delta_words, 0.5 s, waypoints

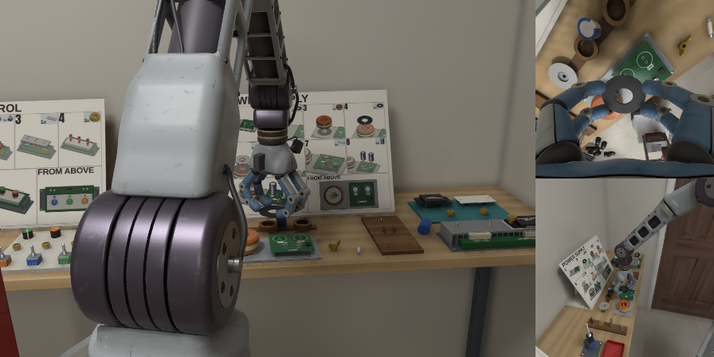R 5 397 961, 1 100 1, 78 0 -63, 45, tips 18 -31 133, 18 30 131, -18 29 130, -18 -31 131. Base. Camera 476, -1 32 95, 100 2 0

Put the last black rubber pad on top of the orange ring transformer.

R left 66 down 23 near 20 ccw 3 close 15t500502500i500495498m500496499r500506498 B500500500
